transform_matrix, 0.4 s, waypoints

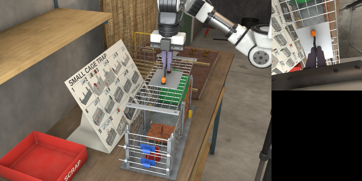R 543 348 276, 0 0 -100, -99 -11 0, 4. Base. Camera 258 1240 732, 36 -78 -51, -91 -40 -2
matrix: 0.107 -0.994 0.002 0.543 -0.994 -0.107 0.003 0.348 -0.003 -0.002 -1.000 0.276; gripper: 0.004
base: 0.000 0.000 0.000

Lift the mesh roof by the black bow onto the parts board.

matrix: 0.076 -0.997 0.001 0.554 -0.997 -0.076 0.000 0.184 0.000 -0.001 -1.000 0.280; gripper: 0.000
